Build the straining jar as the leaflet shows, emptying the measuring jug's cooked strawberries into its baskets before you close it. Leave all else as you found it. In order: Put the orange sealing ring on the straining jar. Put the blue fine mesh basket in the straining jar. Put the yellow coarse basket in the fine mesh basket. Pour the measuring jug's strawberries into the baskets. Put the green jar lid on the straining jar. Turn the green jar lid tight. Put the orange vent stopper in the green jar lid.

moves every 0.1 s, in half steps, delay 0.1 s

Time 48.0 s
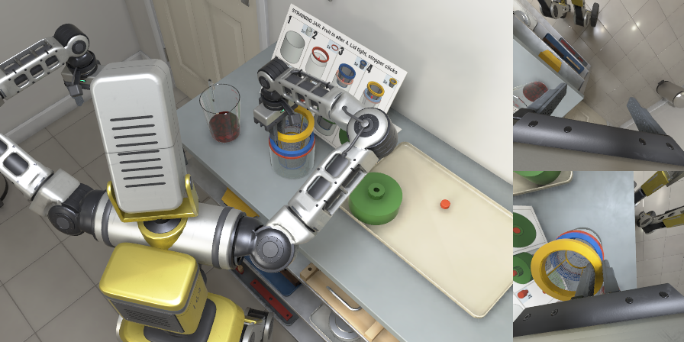C554 R492768467500600501428500431015e539704413 L378746482500600500403500525110e328696431

R498530500e503518508
R500524500
R500516500
hold
R500502500
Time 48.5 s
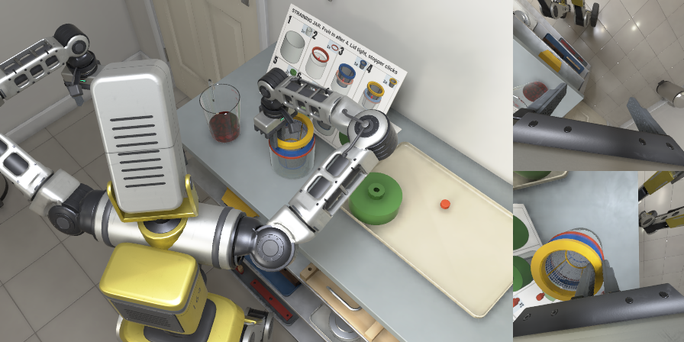C554 R492774467500600501428500431015e540707415 L378746482500600500403500525110e328696431

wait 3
R500500498
R502502496
R502504496
R502506498
hold
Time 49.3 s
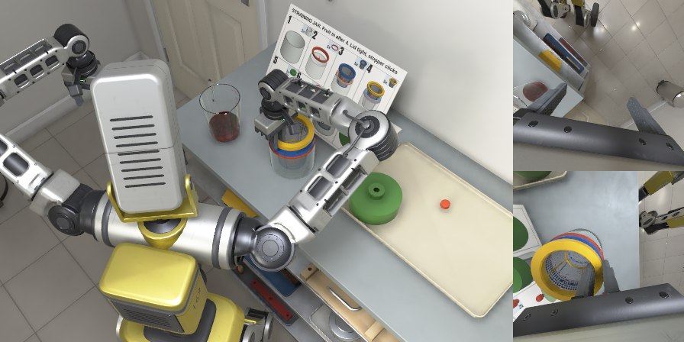C554 R492775466500600501428501431015e541707414 L378746482500600500403500525110e328696431

R500504498
R500504498
R502504498
R502504500
R500506500
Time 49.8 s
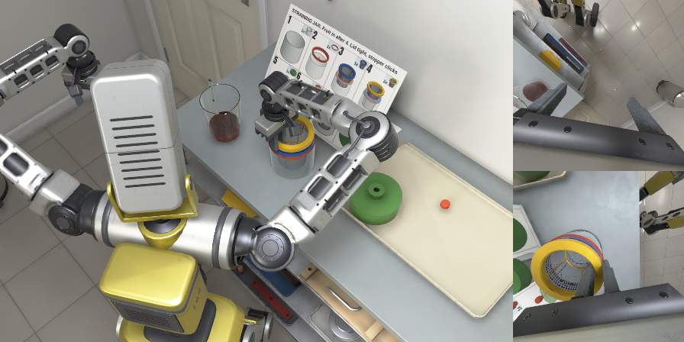C554 R492776466500600501428501431015e541708414 L378746482500600500403500525110e328696431

hold
R500504500
R502504500
R502504500
R502504500
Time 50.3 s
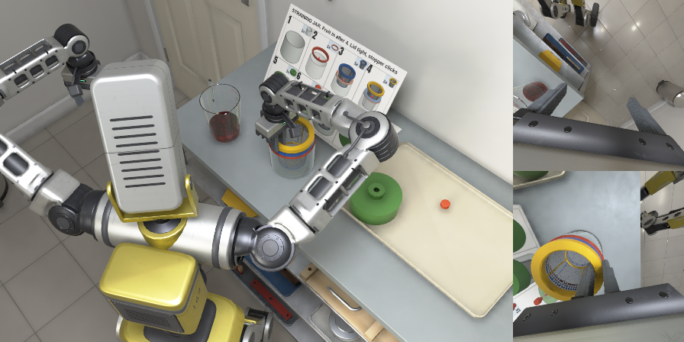C554 R493778466500600501428500431015e541708415 L378746482500600500403500525110e328696431

R500504500
R500506500
R500506500
R500500500
hold
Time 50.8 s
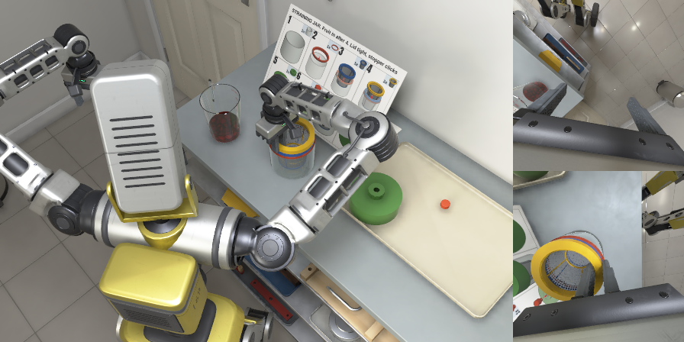C554 R493778466501600501428501431015e541708415 L378746482500600500403500525110e328696431

hold
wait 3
R500500500500500500521
hold
hold
hold
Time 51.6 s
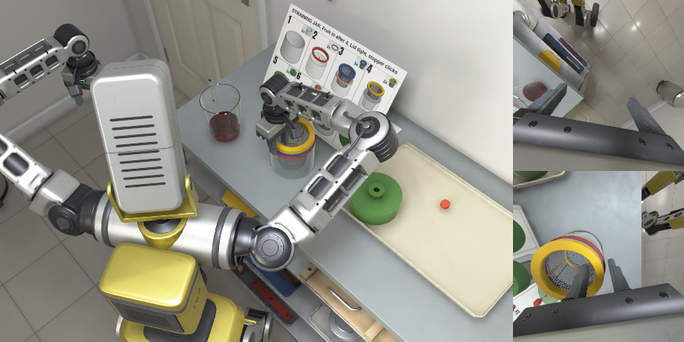C554 R493778466500600501428501430036e541708415 L378746482500600500403500525110e328696431

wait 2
R498486502
R498472500
R498458498
R502452496
R517456491500496500500
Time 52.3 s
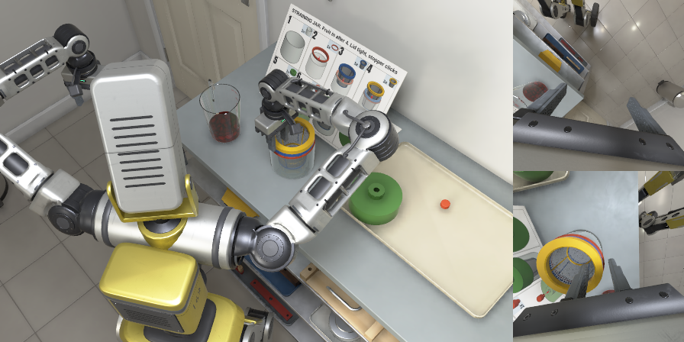C554 R492773466500600501428501431036e541706414 L378746482500600500403500525110e328696431

R535468482500492500505
R554484473498488500500
R564496468498486500503
R568500468500486500500
R568500468500486500503e534510442
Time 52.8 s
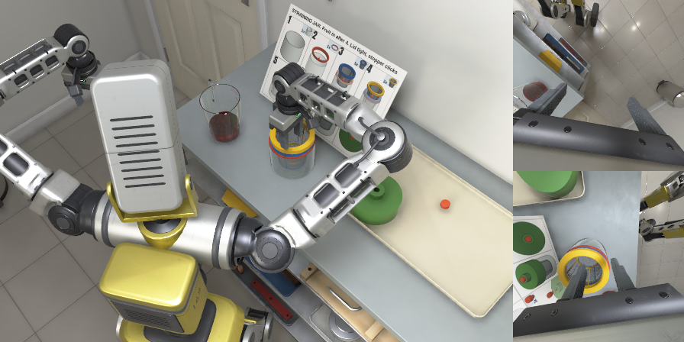C554 R503766460500600500434500425044e547705404 L378746482500600500403500525110e328696431

R564500466500484500500
R562500466500484500503
R566500466498486498500
R568500466498486498504
R568500464500486500500
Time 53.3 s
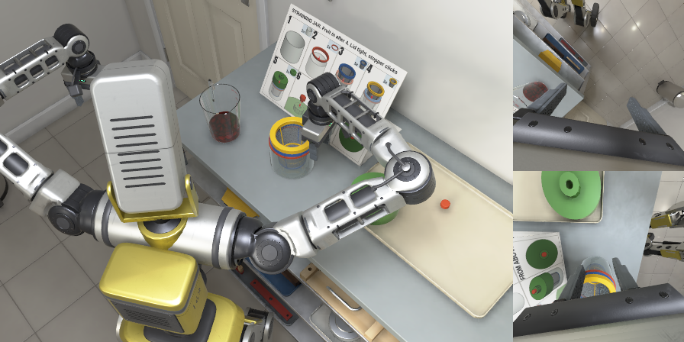C554 R521766451500600501445500416050e555710389 L378746482500600500403500525110e328696431

R566502464500484500503
R564502466500484500500
R564504468498486498503
R564508470498486498500
R562514472500486498500
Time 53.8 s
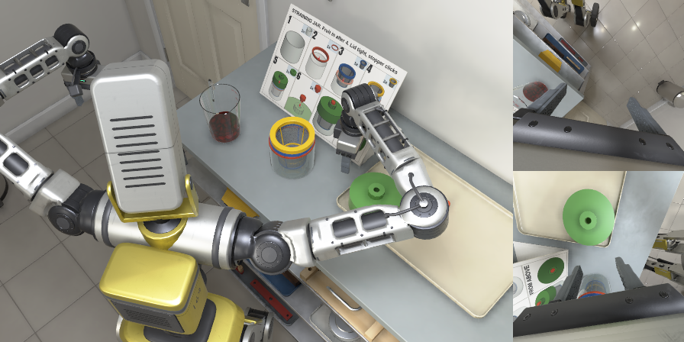C554 R539766442500600500457500409060e560718374 L378746482500600500403500525110e328696431

R554532477500488500500
R541548485500488500504
R533556490500490500500
R527552492500492498500
R520542493500494498500
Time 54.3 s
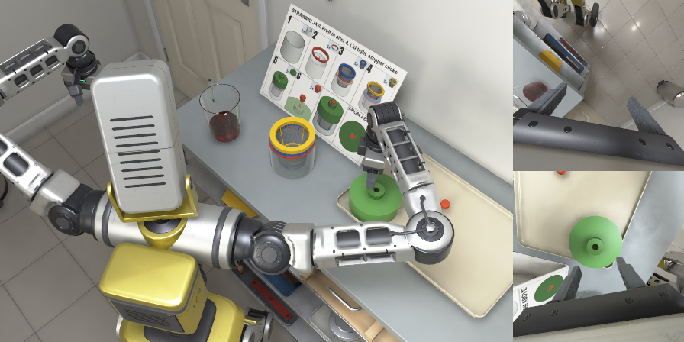C554 R552776437499600500468500405064e562726366 L378746482500600500403500525110e328696431

R514530495500496500500
R508516497500498500500
hold
hold
hold
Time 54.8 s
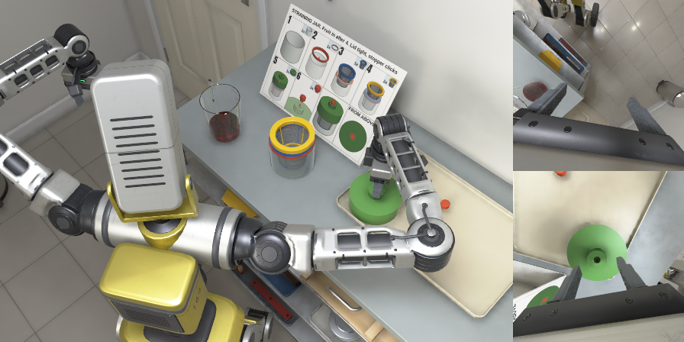C554 R555783436500600500472500404064e562729364 L378746482500600500403500525110e328696431

hold
L498502502500496498500
L494508504502488494500
L488514507503480490500
L485522509503474486500
L483528513503468480500
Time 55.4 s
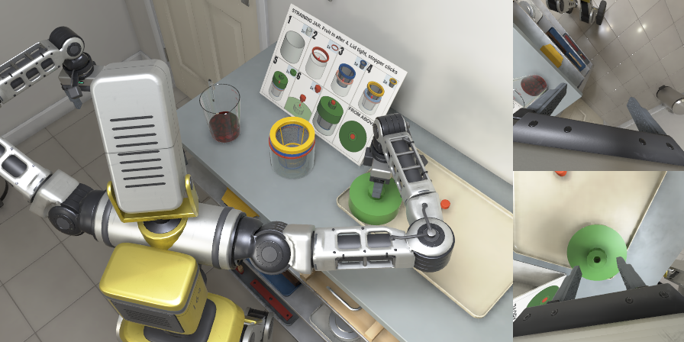C554 R555783436500600500472500404064e562729364 L376748483505600502401505515110e325699430

L483534515502462476500
L485540515500456472500
L489546515498450468500
L497552516494446464500e465574480
L507556516492446461500e469578478
